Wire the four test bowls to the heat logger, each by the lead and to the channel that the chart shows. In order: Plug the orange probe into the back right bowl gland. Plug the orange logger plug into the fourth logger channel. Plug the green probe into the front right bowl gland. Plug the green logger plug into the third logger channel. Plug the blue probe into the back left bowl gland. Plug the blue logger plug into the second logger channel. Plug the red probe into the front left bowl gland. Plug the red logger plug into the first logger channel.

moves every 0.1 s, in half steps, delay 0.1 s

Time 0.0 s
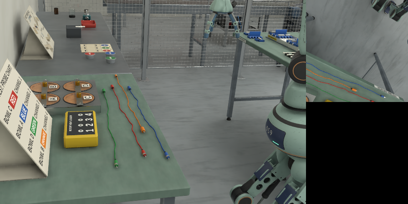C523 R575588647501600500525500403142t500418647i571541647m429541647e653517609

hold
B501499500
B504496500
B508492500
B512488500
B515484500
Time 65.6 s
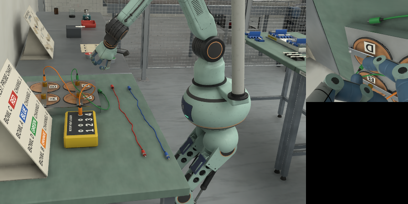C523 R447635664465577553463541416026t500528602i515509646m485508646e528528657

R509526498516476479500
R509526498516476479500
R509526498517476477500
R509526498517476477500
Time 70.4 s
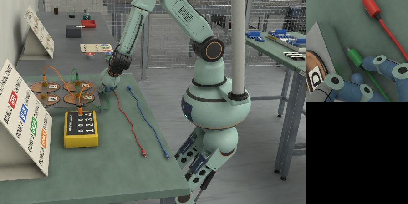C523 R449669673462576553545565439026t500528602i515509646m485509647e509542653

R500512500
R500510500
R500510500m499501500
Ri500502502m499503501
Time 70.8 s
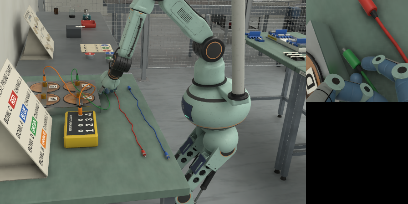C523 R449672673461576553545565439024t500528602i515507645m486506646e507544653

Ri500506503m498506502
Ri501509504m497509503
Ri503512504m496512503
Ri491502501m509502501
Ri480493489m519493489
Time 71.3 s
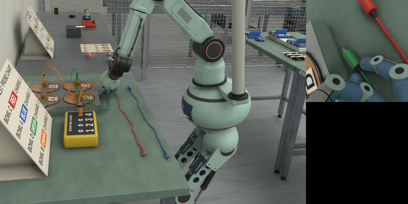C523 R449672673461576553544565439023t500528602i513506646m486507646e506544652

Ri481494489
Ri487497491m512497492
Ri487500493m512501494
hold
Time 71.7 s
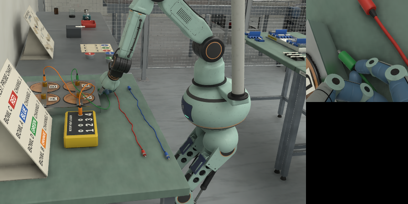C523 R449673673462576553545565439014t500528602i507502644m491503643e506545652

R500500500t500500499
hold
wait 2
R502490496
R505476493
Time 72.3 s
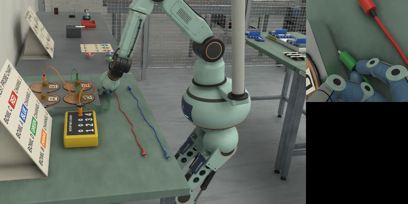C523 R449673673462576553545565439015t500528601i507503644m491504644e506545652

R508458488493504498500
R511442482486508496500
R512422477476510494500
R512404471471512493500
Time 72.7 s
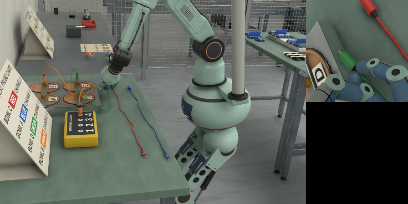C523 R451664671464579550544562434015t500528601i507503644m491504644e513538654

R510396468468514493500
R504396465467514492500
R500396463465514493500
R497398460465514493500
